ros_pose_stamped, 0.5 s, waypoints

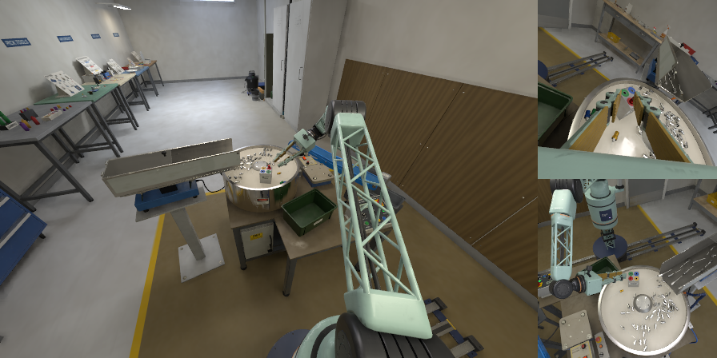R 935 -113 137, -18 86 -47, 86 37 35, 31. Camera 62 188 769, 74 -20 -64, -26 -97 0
pose: {position: {x: 0.9346, y: -0.1127, z: 0.1372}, orientation: {x: -0.392, y: -0.763, z: -0.399, w: 0.325}}
gripper: {position: 0.0314}

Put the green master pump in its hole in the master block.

pose: {position: {x: 0.9067, y: -0.1307, z: 0.1069}, orientation: {x: -0.131, y: -0.954, z: -0.192, w: 0.190}}
